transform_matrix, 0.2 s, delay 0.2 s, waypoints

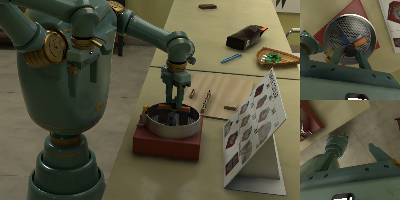R 279 -338 310, 0 0 -100, 0 -100 0, 110. L 456 -22 167, 0 0 -100, 84 -54 0, 47. Base. Camera 958 -1521 897, -33 84 -42, 92 39 5
right matrix: 1.000 0.001 -0.001 0.279 0.001 -1.000 0.001 -0.338 -0.001 -0.001 -1.000 0.310; gripper: 0.110
left matrix: 0.540 0.841 0.003 0.456 0.841 -0.540 0.004 -0.022 0.005 0.000 -1.000 0.167; gripper: 0.047
base: 0.000 0.000 0.000

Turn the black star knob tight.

right matrix: 1.000 0.001 -0.001 0.280 0.001 -1.000 0.001 -0.338 -0.001 -0.001 -1.000 0.310
left matrix: 0.457 0.889 0.002 0.456 0.889 -0.457 0.005 -0.022 0.005 0.000 -1.000 0.166; gripper: 0.048
base: 0.000 0.000 -0.001
